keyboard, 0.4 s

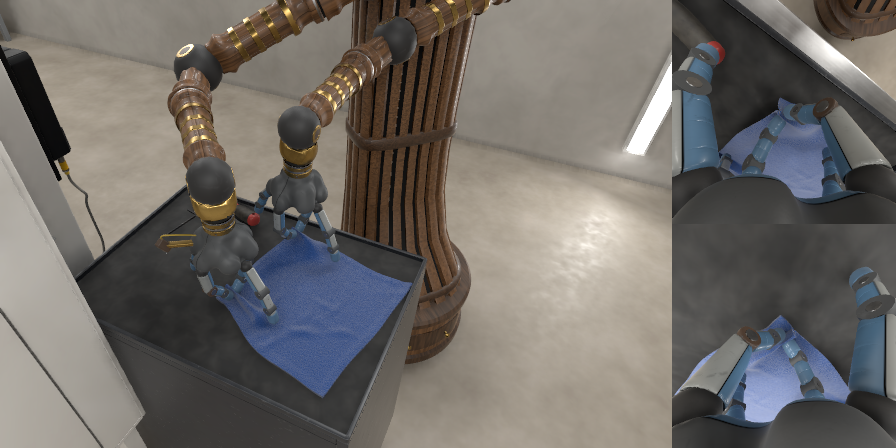R -202 745 629, 0 100 0, 60 0 80, 2, tips 0 -11 179, 116 0 177, 0 10 179, -116 0 177. L -79 723 790, -7 100 5, 60 0 80, 2, tips 0 13 175, 116 0 177, 0 -9 174, -117 0 177. Camera 1647, 1 66 75, 100 -2 0

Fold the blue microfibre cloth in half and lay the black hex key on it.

R> a1 r49 s1 x2 L> r41 w1 k1 l1 x2
